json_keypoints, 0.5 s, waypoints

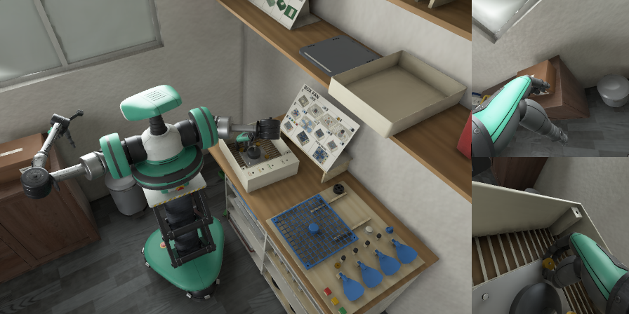R 166 -474 809, 1 0 -100, 77 63 1, 17, tips 14 32 124, 24 64 125, 6 64 125, -10 42 56, -22 42 51. L 365 405 1096, 0 0 -100, -91 -42 0, 96, tips 15 12 123, 21 -106 124, 4 -106 125, -13 -107 122, -28 -104 102. Base. Camera -1059 148 2271, 60 -29 -74, -43 -90 -1
{"right": {"points": [165.0, -473.9, 928.7, 151.6, -485.6, 808.6, 180.4, -461.9, 808.8], "thumb": [14.2, 31.6, 123.5], "index": [24.1, 63.7, 125.2], "middle": [5.6, 64.2, 124.8], "ring": [-10.2, 41.9, 56.3], "little": [-21.8, 41.6, 51.1]}, "left": {"points": [364.7, 404.3, 1215.9, 312.5, 380.0, 1095.7, 417.6, 429.2, 1096.1], "thumb": [15.1, 12.0, 123.1], "index": [21.1, -105.7, 124.2], "middle": [4.0, -106.2, 125.3], "ring": [-12.5, -106.9, 121.5], "little": [-28.1, -104.4, 102.2]}, "base": [0.0, 0.0, 0.000]}

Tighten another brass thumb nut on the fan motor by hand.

{"right": {"points": [164.1, -472.7, 929.5, 147.5, -485.7, 809.3, 183.4, -459.0, 809.8], "thumb": [14.2, 27.2, 123.9], "index": [24.3, 67.7, 125.4], "middle": [6.4, 68.4, 125.2], "ring": [-10.2, 40.9, 56.4], "little": [-21.8, 40.6, 51.2]}, "left": {"points": [365.0, 404.5, 1215.6, 312.7, 380.2, 1095.5, 417.8, 429.4, 1095.8]}}
